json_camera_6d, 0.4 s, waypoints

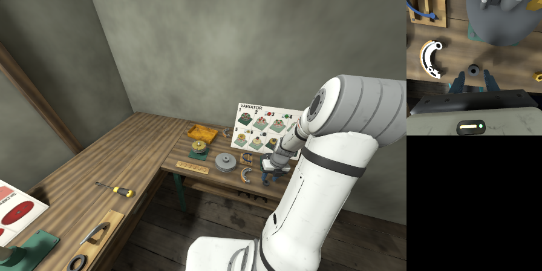R 338 221 699, 0 77 64, 100 5 -6, 44. Base. Camera 662, 0 -77 -63
{"arm": {"position": [0.338, 0.221, 0.699], "rotation": [0.073, -0.634, 0.770, 0.997, 0.046, -0.056], "gripper": 0.044}, "base": [0.000, 0.000, 0.000]}

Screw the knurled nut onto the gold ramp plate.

{"arm": {"position": [0.336, 0.247, 0.718], "rotation": [0.073, -0.634, 0.770, 0.997, 0.046, -0.057], "gripper": 0.044}, "base": [0.000, 0.000, 0.000]}
